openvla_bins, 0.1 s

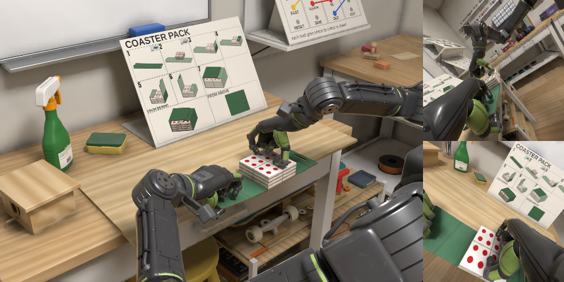R 128 47 1121, -15 92 37, -66 -37 66, 30, tips 16 16 107, 16 78 108, 6 44 74, -10 40 66, -21 39 60. L 39 136 1015, 35 60 72, -60 74 -32, 17, tips 17 -24 106, 17 -70 107, 6 -43 74, -10 -40 66, -21 -39 60. Base. Camera 615, 0 -88 -47

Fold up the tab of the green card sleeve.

128 128 128 128 128 128 80 128 128 128 128 128 128 128 128 128 128 128 128 128 128 128 127 126 128 122 125 133 47 128 128 128 128 128 128 128 128 128 128 128 128 128 128 128 128 128 128
